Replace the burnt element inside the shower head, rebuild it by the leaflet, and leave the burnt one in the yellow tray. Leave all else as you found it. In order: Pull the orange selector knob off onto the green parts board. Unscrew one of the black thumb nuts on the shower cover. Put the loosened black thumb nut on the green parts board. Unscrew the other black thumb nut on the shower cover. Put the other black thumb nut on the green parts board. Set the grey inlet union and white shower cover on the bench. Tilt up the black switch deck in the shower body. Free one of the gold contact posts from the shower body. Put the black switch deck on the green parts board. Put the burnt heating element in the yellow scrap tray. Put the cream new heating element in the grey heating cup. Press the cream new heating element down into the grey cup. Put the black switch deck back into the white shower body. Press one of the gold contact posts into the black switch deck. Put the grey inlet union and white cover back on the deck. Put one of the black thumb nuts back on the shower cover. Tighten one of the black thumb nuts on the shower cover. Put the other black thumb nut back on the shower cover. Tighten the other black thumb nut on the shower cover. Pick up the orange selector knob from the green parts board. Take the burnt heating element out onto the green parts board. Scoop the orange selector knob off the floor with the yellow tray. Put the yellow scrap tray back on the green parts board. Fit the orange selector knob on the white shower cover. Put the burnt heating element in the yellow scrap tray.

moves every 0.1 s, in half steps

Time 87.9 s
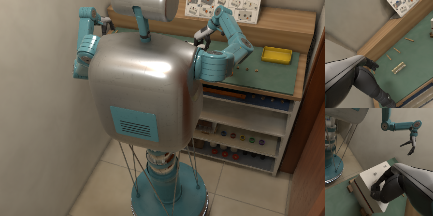C548 R527764585500600499400500500011t516529624i516567625m506544564e561717518 L401750616500600500467500405096t515512623i521394624m504394625e380742536

R499500498500470500500
hold
hold
hold
R500500500500500500500
hold
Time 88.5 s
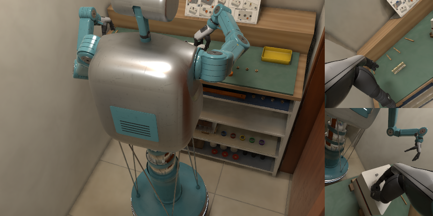C548 R526764585499600499400499490011t515529624i516566625m506544564e558715521 L401750616500600500467500405096t515512623i521394624m504394625e380742536

R500498500
hold
R500496500
hold
R500494500
R500500500
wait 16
R500500500t500506499i500494499
Rt500501500i500499500
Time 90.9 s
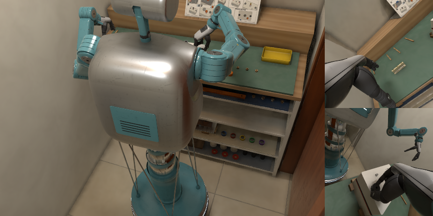C548 R526764585499600499400499491013t515528624i515567625m506544563e558715521 L401749615500600500467500405096t515512623i521394624m504394625e380742536

Rt500499500i500501500
Rt500498500i500501500
Rt500499500
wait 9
R500500500500508500500
R500500500500526500500
R500500500500540500500
